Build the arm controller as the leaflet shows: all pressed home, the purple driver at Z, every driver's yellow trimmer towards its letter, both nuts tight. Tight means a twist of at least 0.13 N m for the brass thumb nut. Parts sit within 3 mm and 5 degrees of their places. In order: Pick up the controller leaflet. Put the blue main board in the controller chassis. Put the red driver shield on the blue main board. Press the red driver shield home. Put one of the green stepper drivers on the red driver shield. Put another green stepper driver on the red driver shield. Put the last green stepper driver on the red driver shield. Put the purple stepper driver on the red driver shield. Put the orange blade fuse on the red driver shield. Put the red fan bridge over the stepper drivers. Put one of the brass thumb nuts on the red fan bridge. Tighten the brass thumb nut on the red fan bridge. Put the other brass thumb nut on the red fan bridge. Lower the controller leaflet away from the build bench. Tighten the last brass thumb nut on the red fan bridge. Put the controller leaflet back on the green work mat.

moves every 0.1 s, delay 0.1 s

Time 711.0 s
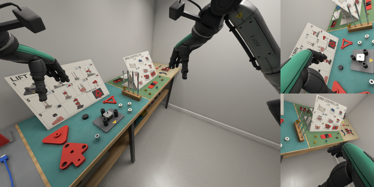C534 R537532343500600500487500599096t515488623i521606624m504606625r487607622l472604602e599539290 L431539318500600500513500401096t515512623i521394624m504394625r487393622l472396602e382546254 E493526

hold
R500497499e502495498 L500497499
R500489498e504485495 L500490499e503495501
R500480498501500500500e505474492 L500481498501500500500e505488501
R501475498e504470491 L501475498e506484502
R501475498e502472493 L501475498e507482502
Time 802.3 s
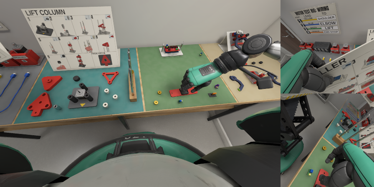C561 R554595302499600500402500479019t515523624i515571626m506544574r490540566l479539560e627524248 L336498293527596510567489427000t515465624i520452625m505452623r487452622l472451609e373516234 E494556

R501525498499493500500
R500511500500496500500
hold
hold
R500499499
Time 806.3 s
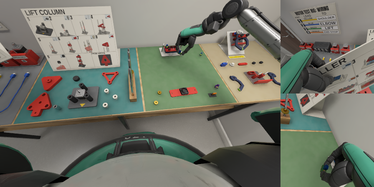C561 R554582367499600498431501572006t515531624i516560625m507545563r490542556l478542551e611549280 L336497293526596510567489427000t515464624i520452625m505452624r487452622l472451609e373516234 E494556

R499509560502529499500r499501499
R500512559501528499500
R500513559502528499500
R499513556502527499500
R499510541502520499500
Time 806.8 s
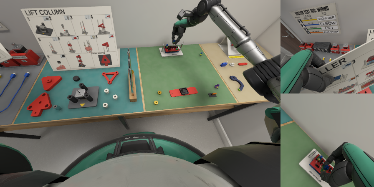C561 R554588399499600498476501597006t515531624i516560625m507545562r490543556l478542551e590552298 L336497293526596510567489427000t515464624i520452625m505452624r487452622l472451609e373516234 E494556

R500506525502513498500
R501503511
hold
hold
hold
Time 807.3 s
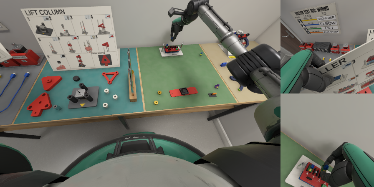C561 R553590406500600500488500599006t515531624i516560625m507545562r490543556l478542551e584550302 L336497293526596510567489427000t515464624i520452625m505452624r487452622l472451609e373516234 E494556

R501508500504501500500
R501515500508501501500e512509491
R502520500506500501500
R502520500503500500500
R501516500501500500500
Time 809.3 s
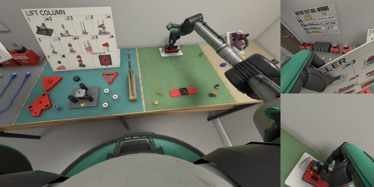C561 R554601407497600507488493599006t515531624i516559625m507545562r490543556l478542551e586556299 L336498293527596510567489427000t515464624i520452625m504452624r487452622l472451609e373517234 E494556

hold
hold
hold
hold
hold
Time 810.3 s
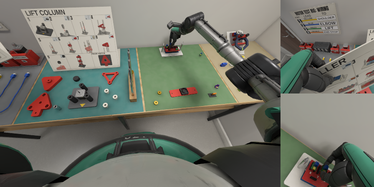C561 R554600407497600507488493599006t515531624i516559625m507545562r490543556l478542551e586555299 L336498293527596510567489427000t515464624i520452625m504451624r487452622l472451609e373516234 E494556

R499500499
hold
hold
R500499500
hold
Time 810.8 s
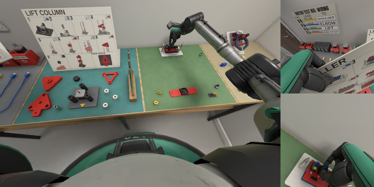C561 R554600407497600507488493599006t515531624i516559625m507545562r490543556l478542551e586555299 L336498293527596510567489427000t515464624i520452625m504452624r487452622l472451609e373516234 E494556

hold
R500500499
R500501499
R501502500
R500502500
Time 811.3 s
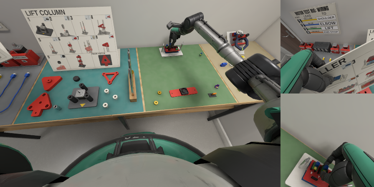C561 R554601407497600507488493599006t515531624i516559625m507545562r490543556l478542551e586556299 L336498293527596510567489427000t515464624i520452625m504452624r487452622l472451609e373517234 E494556

R500502500
R501502500
R501502500
hold
hold
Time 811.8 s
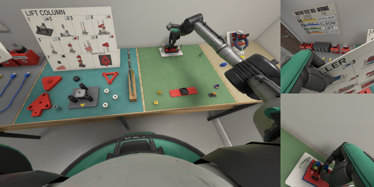C561 R554602407497600507488493599006t515531624i516559625m507545562r490543556l478542551e586556299 L336498293527596510567489427000t515464624i520452625m504452624r487452622l472451609e373517234 E494556

hold
hold
R500500500
R500502500
R500504500
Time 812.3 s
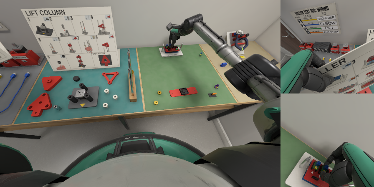C561 R554602407497600507488493599006t515531624i516559625m507545562r490543556l478542551e586556299 L336498293527596510567489427000t515464624i520452625m504452624r487452622l472451609e373517234 E494556

R501505500
R501505500
R501505500
hold
hold
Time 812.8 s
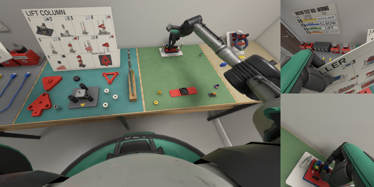C561 R554603407497600507488492599007t515531624i516559625m507545562r490543556l478542551e586556299 L336498293527596510567489427000t515464624i520452625m504452624r487452622l472451609e373517234 E494556

R500501501
hold
hold
R500501500
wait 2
Rt501506499i501496499
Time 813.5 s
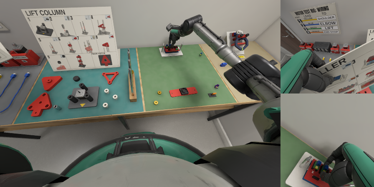C561 R554602407497600507488493599007t515530624i516559625m507545562r490543556l478542551e585556299 L336498293527596510567489427000t515464624i520452625m504451624r487452622l472451609e373517234 E494556

Rt500501500i500500501
Rt500499500i500501500
Rt500499500i500501500
Rt500498499i500502499
Rt500497500i499503500
Rt500492500i499511500m500499504r500500503l500499503
Rt500494500r500499503
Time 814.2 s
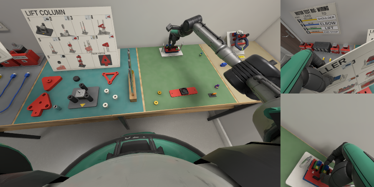C561 R554603407497600507488493599014t515526624i515565625m507545563r490542556l478541552e585556299 L336498293527596510567489427000t515464624i520452625m504452624r487452622l472451609e373517234 E494556

Rt500493501i500506500m500499508r500498507l501498506
Rt500493501r500499504l501499503
Rt500492501m499500506r500500504l500500503
Rt500492501m500500503r500500502l500500502
R501495498t500491501m500500502r500500502
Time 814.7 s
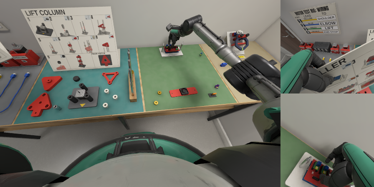C561 R554603407497600507488493599018t515525624i515571625m506544573r490541563l478540558e585556299 L336498293527596510567489427000t515464624i520452625m504452624r487452622l472451609e373516234 E494556

R501485498t500490501r500500502
R502471498500502500500m500500501l501500501
R504457498500505500500t500502500
R518458496499510500500t500507500r500499501
R540471493498516500500l500499501
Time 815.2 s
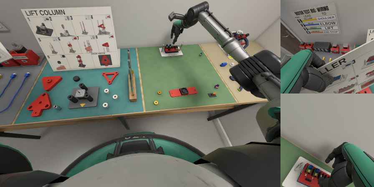C561 R557587406498600507496493600023t515519625i515571625m507543574r490541566l479540559e589551299 L336498293527596510567489427000t515464624i520452625m504452624r487452622l472451609e373516234 E494556

R556484491498519500500
R562490490498519500500
R563494490498519500500e520491488
R563499489498519500500
R562505489498519500500
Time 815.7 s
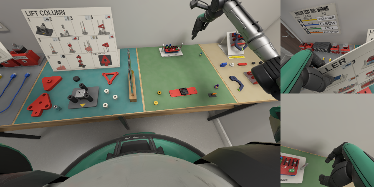C561 R590582401499600504532496595020t515523625i515571625m507543574r490540566l478539560e600548293 L336498294526596510567489427000t515464624i520452625m504451624r487452622l472451609e372517234 E494556

R561512489497520500500
R550525492498518500500
R531544496499513499500
R514548498499508499500
R504535499499505500500
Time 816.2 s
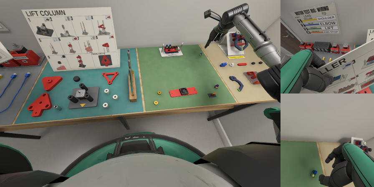C561 R612599397500600500557500582020t515523625i515571625m507543574r490540566l478539560e601551290 L336498294526596510567489427000t515464624i520452625m504451624r487452622l472451609e372517234 E494556

R500519500
hold
hold
hold
hold
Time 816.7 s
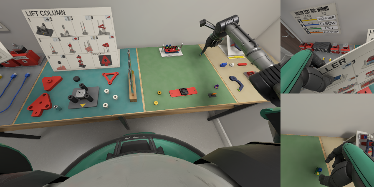C561 R612603397500600500558500581020t515523625i515571625m507543574r490540566l478539560e600553291 L336498294527596510567489427000t515464624i520452625m504451624r487452622l472451609e373517234 E494556

R499507499
R498513498500499500500
R499516499
R500515500
R500512500
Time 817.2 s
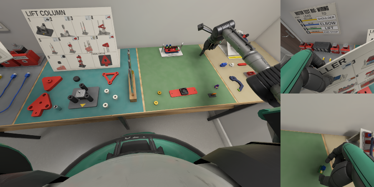C561 R611610397500600500558500582020t515523625i515571625m507543574r490540566l478539560e599555291 L336498294527596510567489427000t515464624i520452625m504452624r487452622l472451609e373517234 E494556

R500508499
hold
R501501500
hold
hold
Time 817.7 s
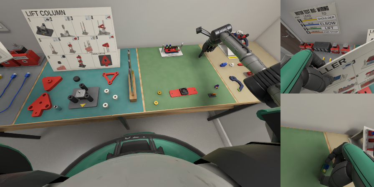C561 R611612396500600500558500582020t515523625i515571625m507543574r490540566l478539560e598556291 L336498294527596510567489427000t515464624i520452625m504452624r487452622l472451609e373517234 E494556

R500498500t500503500i500497500
R499498500t500505500i500495500
Rt500506500i500495500
Rt500506500i500494500
Rt500505500i500494500
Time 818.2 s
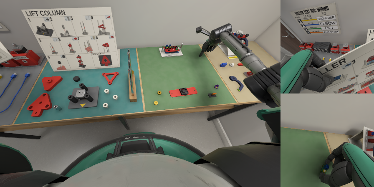C561 R611612397500600500558500582011t515529625i515565626m507543574r490540566l478539560e598556291 L336498294527596510567489427000t515464624i520452625m504452624r487452622l472451609e373517234 E494556

R500499500t500505500i500494500
R500497500t500502499i500498499
R500493500t500506498i501494498m500500499r500500499l501501499e504495499
R501486499t501510497i502490497m500500497r500500497l501500497
R501477499t501512496i502489496l501500497
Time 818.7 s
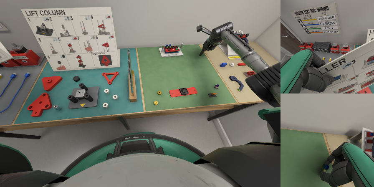C561 R611608396500600500558500582006t515532624i516561625m507544573r490540565l479539559e600554290 L336498293527596510567489427000t515464624i520452625m504452624r487452622l472451609e373517234 E494556

R500463499500498500500m500500497r500500497l501500497
R497453499500495500500t501511497i501490497m500500497r500500497l501500497
R487451502500490500500m500500497r500500497
R474456506500486500500m500500497r500500497l500500498
R459471510500482500500
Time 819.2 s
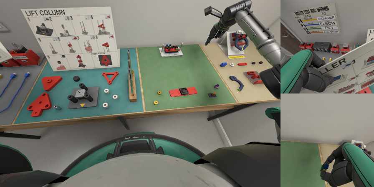C561 R605585398500600501546499589005t515533624i515561625m507544568r490540560l479539554e602548291 L336498293526596510567489427000t515464624i520452625m504452624r487452622l472451609e373517234 E494556

R450487513499480500500i502489497m500500497r500501497l500501498
R447500514499478500500e484499513
R448507514500476500500m500500497l500501498
R449514514501476501500
R451518513500477501500m500501498r500501499l500501499
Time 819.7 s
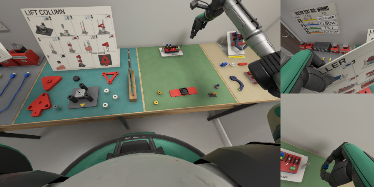C561 R577585405500600500505500600005t515533624i516561625m507544564r490540557l479540552e593548298 L336497293527596510567489427000t515464624i520452625m504452624r487452622l472451609e373516234 E494556

R464516509500483500500
R479510505501490500500
R492504502501496501500r499501499l500501500
hold
hold
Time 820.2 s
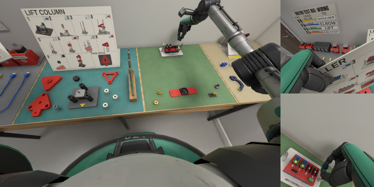C561 R566590408500600500487500599005t515533624i516561625m507545563r490542556l478542551e586549301 L336497293527596510567489427000t515464624i520452625m504452624r487452622l472451609e373516234 E494556

hold
R500508499503500500500
R500515498506500500500
R501520498505501501500
R501520499
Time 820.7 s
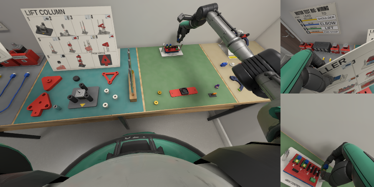C561 R566595407500600506488494599005t515533624i516561625m507545563r489542556l478542551e589553298 L336498293527596510567489427000t515464624i520452625m504452624r487452622l472451609e373516234 E494556

R500515499501500500500
R500509500
hold
hold
hold
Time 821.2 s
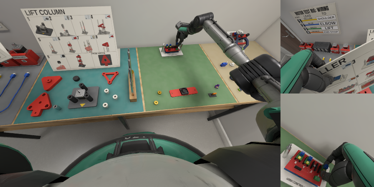C561 R566600408500600507488493599005t515533624i516561625m507545563r489542556l478542551e589555298 L336498293527596510567489427000t515464624i520452625m504452624r487452622l472451609e373516234 E494556

hold
hold
hold
R501499499
hold
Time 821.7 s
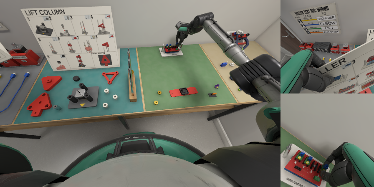C561 R566600407500600507488493599005t515533624i516561625m507545563r489542556l478542551e589555298 L336498293527596510567489427000t515464624i520452625m504452624r487452622l472451609e373516234 E494556

hold
hold
R500500501
R499500501
hold
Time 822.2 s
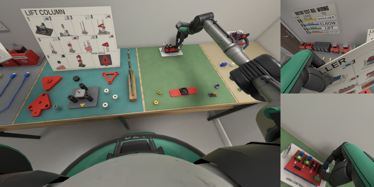C561 R566600408500600507488493599005t515533624i516561625m507545563r489542556l478542551e588555298 L336497293527596510567489427000t515464624i520452625m504452624r487452622l472451609e373516234 E494556

R500499500
hold
hold
hold
R501501500t502511497r500501500
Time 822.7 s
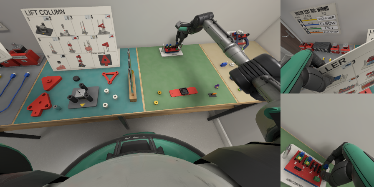C561 R566600408500600507488493599005t515533624i516561625m507545563r489542556l478542551e588555298 L336497293527596510567489427000t515464624i520452625m504452624r487452622l472451609e373516234 E494556

R501502500
R501502499
R500502499
R500502500
R500502500
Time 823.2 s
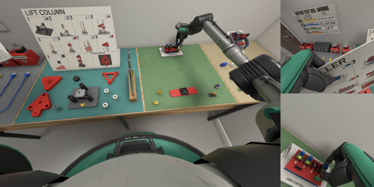C561 R566601408500600507488493599005t516533624i516561625m507545563r490543556l478542551e588555298 L336497293527596510567489427000t515464624i520452625m504452624r487452622l472451609e373516234 E494556

hold
hold
R501500500
hold
hold
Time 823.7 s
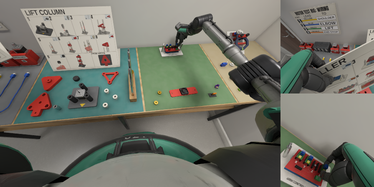C561 R566602408500600507488493599005t516533624i516561625m507545563r490543556l478542551e588556298 L336497293527596510567489427000t515464624i520452625m504452624r487452622l472451609e373516234 E494556

R500501499
R500502499
R501503500
R501503500
R500504500
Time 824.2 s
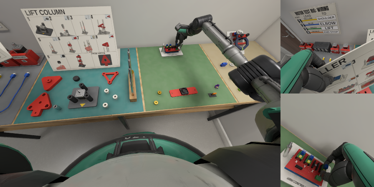C561 R566602408499600507488493599005t516532624i516561625m507545563r490543556l478542551e588556298 L336497293527596510567489427000t515464624i520452625m504452624r487452622l472451609e373516234 E494556

R500505500
hold
hold
R500502500t501505499i501495499
R500500500t500501500i500499500
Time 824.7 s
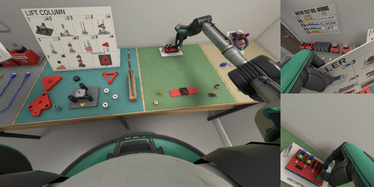C561 R566602408499600508488492599006t516532624i516561626m507545563r490543556l478542551e588556298 L336498293527596510567489427000t515464624i520452625m504452624r487452622l472451609e373516234 E494556

Rt500499500i500501500
R500499500t500499500i500502500
R500491500t500498500i500502500
R500480500t500497500i499503500
R502465499500503500500t500493500i500508500m500498503r500499502l501498502
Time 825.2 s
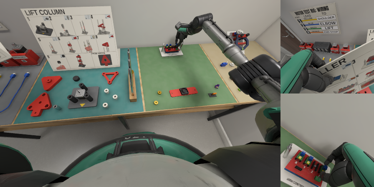C561 R566598408500600507488493599010t516529625i516564626m507545563r490543556l478542551e589555298 L336497293527596510567489427000t515464624i520452625m504452624r487452622l472451609e373516234 E494556

R504455495500506500500i500507500m500497505r500498506l500499503e510483500
R513463479499508500500m499500507r500500505l501498505e525488488
R523477461499510500500t499498500i499501500m499500506r500499503l500499504e539496473
R529489451498510500500m500501506r500500502l500500503e544499464
R531492449498509501500m500500502r500500502l500500502e542494460
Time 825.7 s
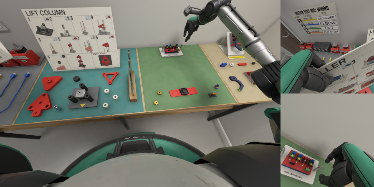C561 R574582394501600507503493600019t515523625i515571626m506543572r490541562l478540557e604550288 L336498294527596510567489427000t515464624i520452625m504452624r487452622l472451609e373517234 E494556

R532496448498509501500m500501502r500500502e540489456
R532497447498510500500r500500502l501500501e537481453
R531499445497510500500l501500501
R530499445497509501500m500500501r500500502
R531501445498509501500r500499501l500499501
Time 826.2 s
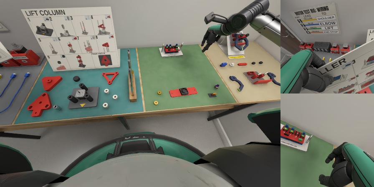C561 R591581365502600505521495598020t515523625i515571626m506544574r490541565l479540559e623538262 L336498294527596510567489427000t515464624i520452625m504452624r487452622l472451609e373517234 E494556

R532503445498509501500
R529504445498509501500
R527505446498509501500e497448453
R527509447498510501500e492457456
R527516451498511501500
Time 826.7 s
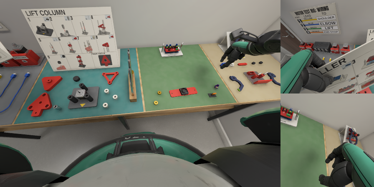C561 R607584336501600503538497592019t515523625i515571626m506543574r490540566l478539559e625511235 L336498294527596510567489427000t515464624i520452625m504452624r487452622l472451609e373517234 E494556

R520534466498509501500
R512548484498507501500
R505542495499505501500
R501526499
R500511499 Lt502479492m500505498r500501500
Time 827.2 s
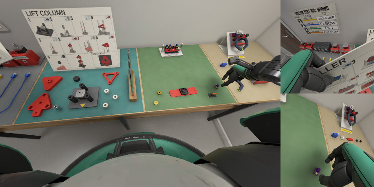C561 R612602326500600501549499587019t515523625i515571626m506543574r490540566l478539559e625511234 L336498294526596510567489427000t515464624i520452625m504452624r487452622l472451609e372517234 E494556

hold
hold
hold
R500506501499501500500
R499513502
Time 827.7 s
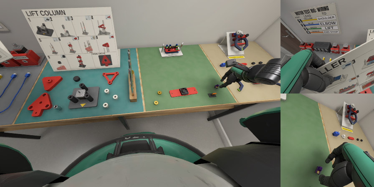C561 R612604326500600500549500587019t515523625i515571626m506543574r490540566l478539559e626512235 L336498294527596510567489427000t515465624i520452625m504452624r487452623l472451609e373517234 E494556

R499517501500501500500
R500517500
R500513500
R500507500
R500503500
